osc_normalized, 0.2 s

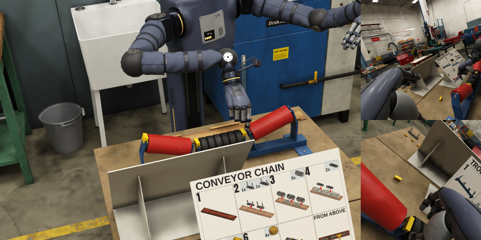R 571 -242 151, 0 0 -100, 94 -34 0, 31, tips 15 15 124, 15 78 125, 6 44 74, -10 40 66, -21 39 59. L 655 161 336, -9 -62 -78, -50 71 -50, 96, tips 15 12 123, 21 -106 124, 4 -106 125, -13 -107 122, -28 -104 102. Camera 1650 -1204 1079, -71 47 -53, 58 81 -7

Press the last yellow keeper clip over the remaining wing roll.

[0.055, 0.006, 0.081, -0.030, 0.003, 0.121, 0.35, 0.000, 0.000, 0.000, 0.000, 0.000, 0.000, 0.000, 0.000, 0.000, 0.000, 0.000, 0.000, 0.000, 0.000, 0.000, 0.000, 0.000, 0.000, 0.000, 0.000, 0.000, -1.00, 0.000, 0.000, 0.000, 0.000, 0.000, 0.000, 0.000, 0.000, 0.000, 0.000, 0.000, 0.000, 0.000, 0.000, 0.000]
